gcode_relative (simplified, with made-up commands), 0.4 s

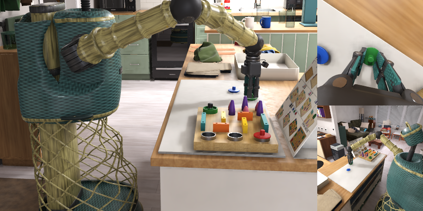R 812 -41 42, 0 0 -100, 23 -97 0, 30. Base. Camera 577 -1916 562, -10 95 -30, 100 10 -2

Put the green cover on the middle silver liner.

G91 G1 X1.0 Y0.0 Z-0.5 A0.0 B0.0 C0.0 S1.5
